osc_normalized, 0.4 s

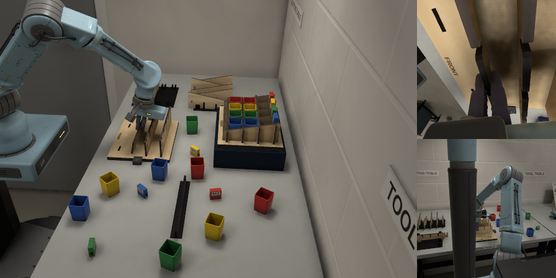R 513 26 54, -20 0 -98, 98 -1 -20, 5. Base. Camera 783 -1057 731, -3 83 -55, 100 5 2

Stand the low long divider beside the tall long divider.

[-0.063, -0.003, -0.020, -0.011, -0.241, -0.001, 1.00, 0.000, 0.000, 0.000]
